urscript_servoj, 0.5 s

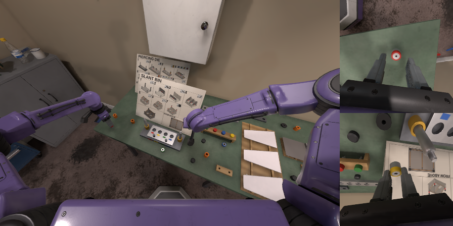R joints 124 28 43 125 -96 -62 121, 472 -116 118, 46 -3 -89, 5 100 -1, 23. L joints 101 61 57 87 -61 -79 4, 529 392 60, 1 0 -100, 67 74 0, 44. Torso joints 783. Base. Head 0 52. Camera 126 0 672, 62 0 -79, 0 -100 0
servoj([2.1675, 0.4875, 0.7539, 2.1787, -1.6688, -1.0865, 2.1122]) # right
rq_move(193) # right
servoj([1.7687, 1.0670, 0.9930, 1.5261, -1.0584, -1.3799, 0.0627]) # left
rq_move(136) # left
set_torso([0.783])
set_base([0.000, 0.000, 0.0000])
set_head([0.0012, 0.9063])

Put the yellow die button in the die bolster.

servoj([1.9853, 0.0704, 0.9152, 1.8683, -1.5405, -1.1568, 2.2556]) # right
rq_move(254) # right
